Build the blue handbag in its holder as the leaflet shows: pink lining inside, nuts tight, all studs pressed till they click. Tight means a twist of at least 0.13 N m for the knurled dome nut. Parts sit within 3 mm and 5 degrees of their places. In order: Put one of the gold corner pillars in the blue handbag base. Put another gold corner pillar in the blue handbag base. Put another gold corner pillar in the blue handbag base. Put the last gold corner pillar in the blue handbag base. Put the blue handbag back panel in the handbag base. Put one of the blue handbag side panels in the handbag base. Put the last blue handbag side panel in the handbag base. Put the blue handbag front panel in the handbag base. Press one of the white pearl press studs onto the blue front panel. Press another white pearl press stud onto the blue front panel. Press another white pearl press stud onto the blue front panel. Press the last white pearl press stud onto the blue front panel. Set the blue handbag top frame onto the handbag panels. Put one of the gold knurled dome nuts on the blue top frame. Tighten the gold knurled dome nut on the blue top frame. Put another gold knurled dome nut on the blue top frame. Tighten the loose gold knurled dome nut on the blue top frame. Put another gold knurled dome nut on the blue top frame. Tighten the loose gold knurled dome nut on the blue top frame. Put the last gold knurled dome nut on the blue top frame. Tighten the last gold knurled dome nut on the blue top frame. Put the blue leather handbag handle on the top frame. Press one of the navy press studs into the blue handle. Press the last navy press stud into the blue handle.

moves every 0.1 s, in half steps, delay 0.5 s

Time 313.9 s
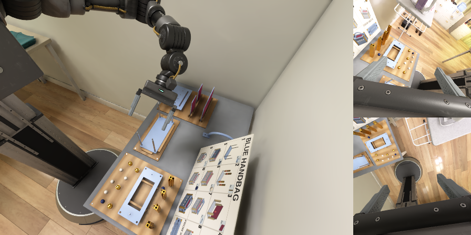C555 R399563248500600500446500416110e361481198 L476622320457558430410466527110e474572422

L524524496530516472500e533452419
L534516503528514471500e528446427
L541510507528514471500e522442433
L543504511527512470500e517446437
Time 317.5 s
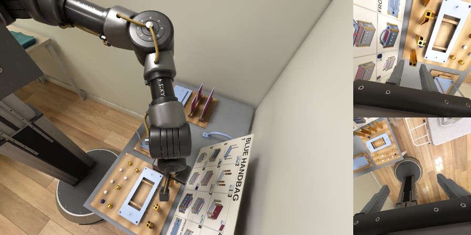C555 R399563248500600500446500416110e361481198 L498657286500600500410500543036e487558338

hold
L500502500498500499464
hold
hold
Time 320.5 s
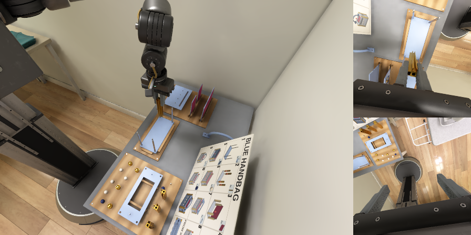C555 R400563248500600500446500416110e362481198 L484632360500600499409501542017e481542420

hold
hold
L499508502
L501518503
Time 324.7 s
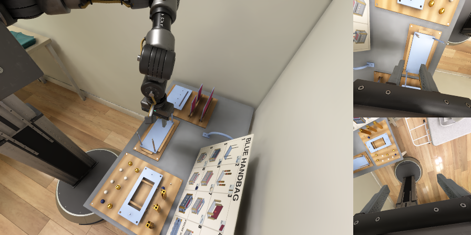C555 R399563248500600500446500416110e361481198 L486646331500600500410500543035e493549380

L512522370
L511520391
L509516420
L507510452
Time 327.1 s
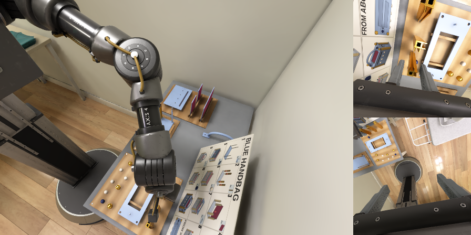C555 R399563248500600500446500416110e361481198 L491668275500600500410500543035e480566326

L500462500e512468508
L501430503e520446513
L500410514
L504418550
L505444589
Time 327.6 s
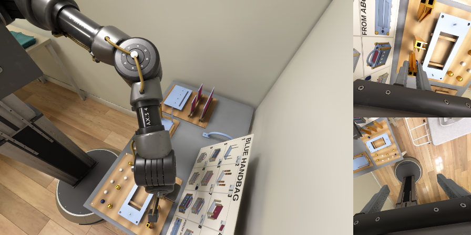C555 R399563248500600500446500416110e361481198 L491668275500600500410500543017e480566326

L509462615
L511466624
L509468627e527470624
L507468626e517468625
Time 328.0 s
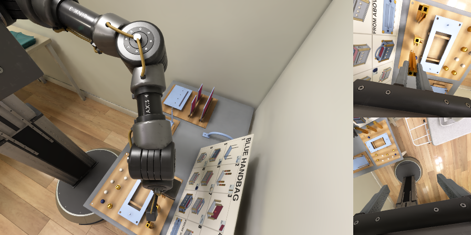C555 R399563248500600500446500416110e361481198 L491655276500600500409500543017e483557329

Re501498503 L507470623e508470621
L508468624
L507470626
L507470626
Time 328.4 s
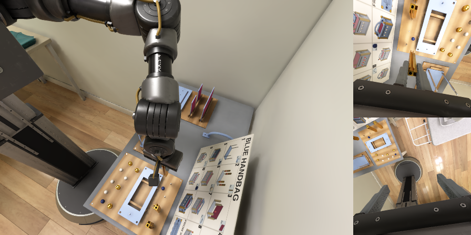C555 R400563248500600500446500416110e361481198 L493645299500600499410500543017e493549357

L507470626
L509468622500502500500
L508470617e458484613
L506472609e455486600
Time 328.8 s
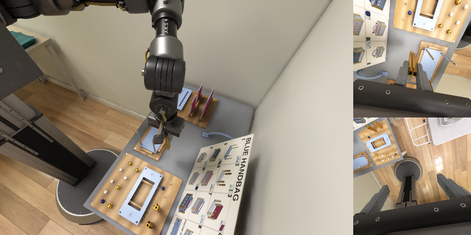C555 R399563248500600500446500416110e361481198 L494639321500600500409500543017e494544376

L504478583e463492573
L504486557e473494549
L502492527e487496520
L502498508e496500507
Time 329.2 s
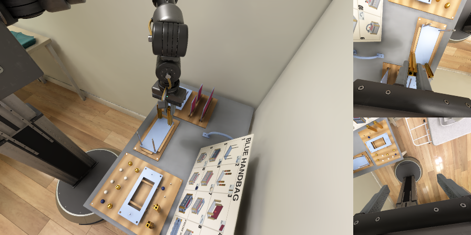C555 R400563248500600500446500416110e361481198 L496633346500600499410500543017e489541402

hold
hold
hold
L499508502
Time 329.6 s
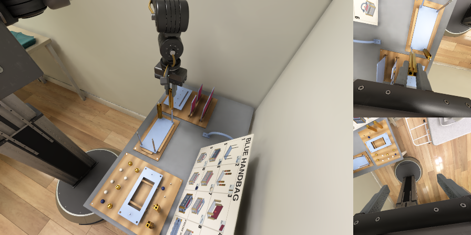C555 R399563248500600500446500416110e361481198 L497629365500600499410500543017e481539419

L499518502501500498500
L500524500
L501524498
L500526500
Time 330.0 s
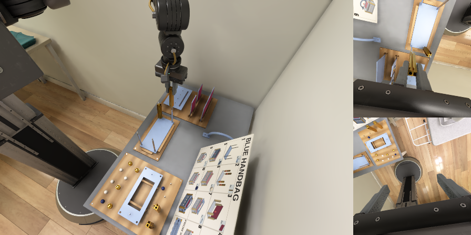C555 R399563248500600500446500416110e361481198 L497629365500600500410500543017e481539419

L500532500
L500552500
L500572500
L500588500
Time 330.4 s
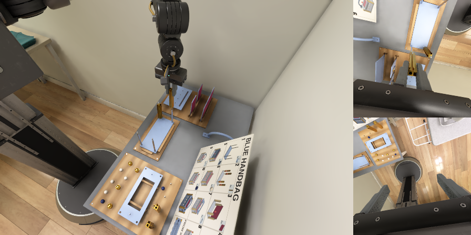C555 R399563248500600500446500416110e361481198 L497631365501600500410501543017e481540419

L500590500
L500584500e510534478
L500570500
L498552499
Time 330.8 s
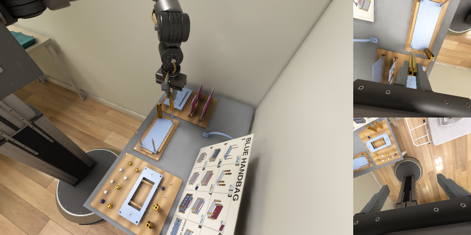C555 R399563248500600500446500416110e361481198 L497639365501600500410500543017e482544417

L498534499
L500516500
hold
hold
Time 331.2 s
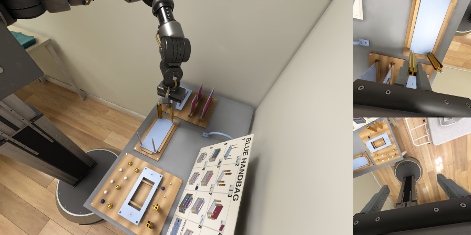C555 R400563248500600500446500416110e361481198 L497657365500600500410500543017e484552413

L500502500500498500518
hold
L500500500500500500500
hold
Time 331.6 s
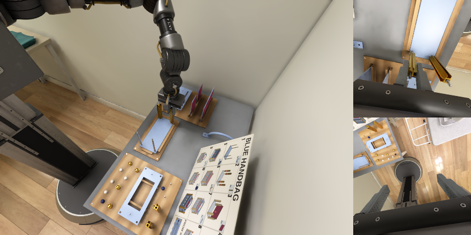C555 R399563248500600500446500416110e361481198 L497664365501600500410500543017e485556411

L500488500
L498468499
L499440497
L499416497
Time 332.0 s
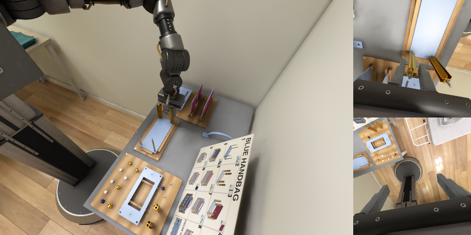C555 R399563248500600500446500416110e361481198 L497665365501600500410500543035e485556411

L496424469
L490460420
L485496379e546498387
L484510362
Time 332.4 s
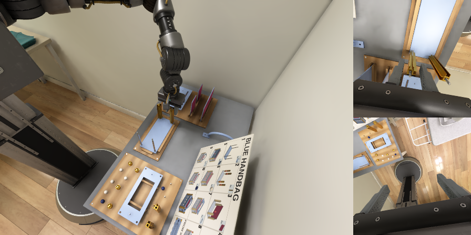C555 R400563248500600500446500416110e361481198 L497660365501600500410501543035e484553413

L484510359
L481512359
L481510362
L482510365
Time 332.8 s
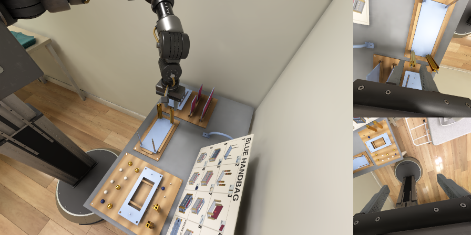C555 R399563249500600500446500416110e361481198 L496649355501600500410501543035e488549403

L482510361e494514365
L482510361e484512366
L484512362e474512367
L483512363e463516372
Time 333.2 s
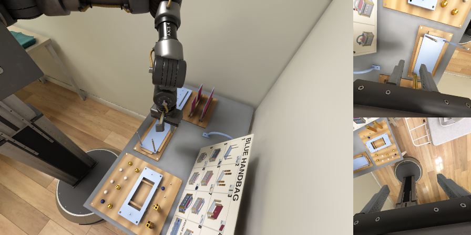C555 R400563248500600500446500416110e361481198 L493651330500600501410500543035e493551383

L484510366e453516370
L483508368e442516372
L486508389e441514391
L490508415e449512420
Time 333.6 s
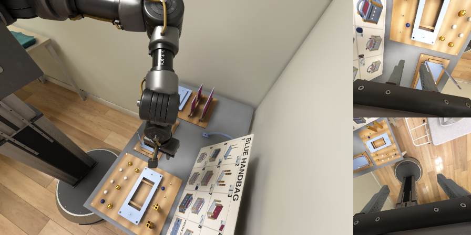C555 R400563248500600500446500416110e361481198 L490653302500600500410500543035e492555355

L495504452
L499500480
hold
hold
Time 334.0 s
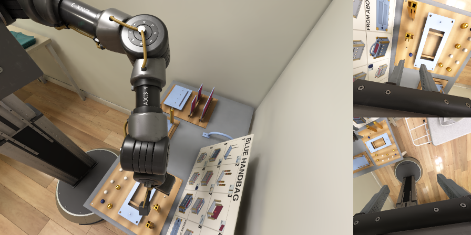C555 R399563248500600500446500416110e361481198 L486655275500600500410500543035e483558328

hold
L501512498
L501526498
L502540501
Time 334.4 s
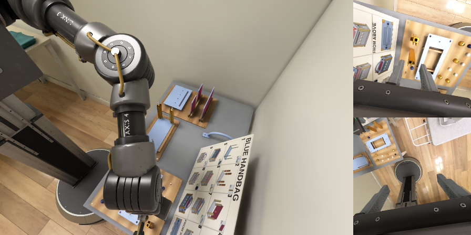C555 R399563248500600500446500416110e361481198 L484656263500600501410500543035e475560316

L502544504
L501542503499498502500
L500532500
L500518500
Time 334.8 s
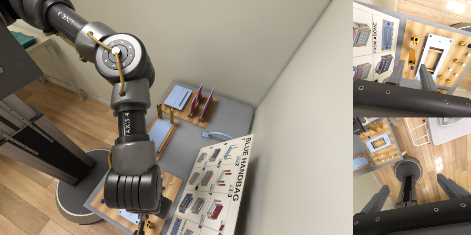C555 R399563248500600500446500416110e361481198 L485657263501600500410501543035e475560316

L500508500501500498464
hold
L500500500500500500500
hold
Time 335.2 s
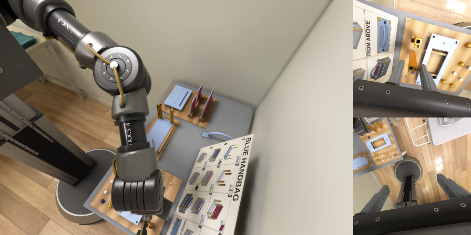C555 R399563248500600500446500416110e361481198 L485665263500600500410500543035e473566315

L502496501
L500480500
L500458500
L500424500
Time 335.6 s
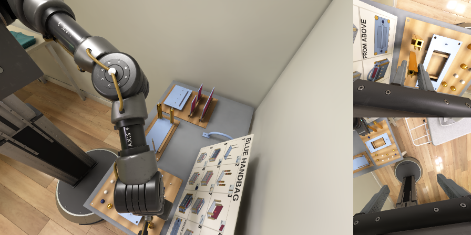C555 R399563248500600500446500416110e361481198 L485668263500600500409500542018e471568314

L500396504
L498390522e538420536
L494404546e543420551
Re500500500 L490430582e551428580
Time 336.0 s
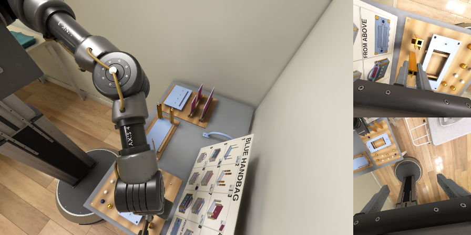C555 R399563248500600500446500416110e361481198 L485667263500600500409500542017e472567315

Re500502500 L485454612502502501500e554450606
L482468631e549468619
Re503500499 L483470634e542474624
L484470632e533476623
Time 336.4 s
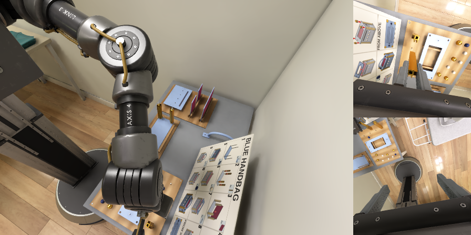C555 R399563248500600500446500416110e361481198 L485649264501600500409501542017e478555320

L481472633e524464622
L482472628e514456616
L483474620e504462605
L486480593
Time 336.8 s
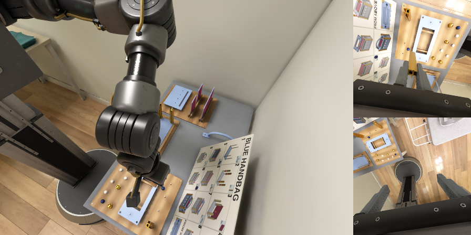C555 R399563248500600500446500416110e361481198 L483637284501600500410501543017e488544339

L491488563
L496494533
hold
hold
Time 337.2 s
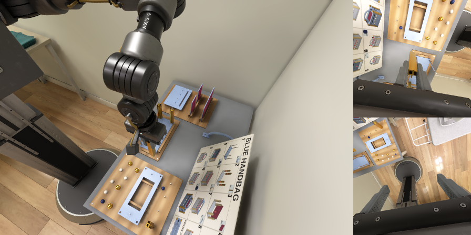C555 R400563248500600500446500416110e361481198 L479631310501600500410501543017e493537363

hold
hold
hold
hold
